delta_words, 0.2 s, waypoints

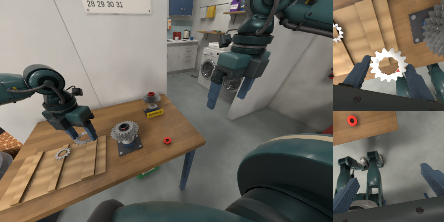R 174 168 271, 0 100 0, 91 0 42, 110. L -292 313 255, 0 100 -1, 100 0 -9, 62. Base. Camera 468, 0 62 79, 100 0 0

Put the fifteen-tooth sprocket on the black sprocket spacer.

R right 0 L right 19 up 4 away 12 tipaway 1 cw 8 close 10 B500500500
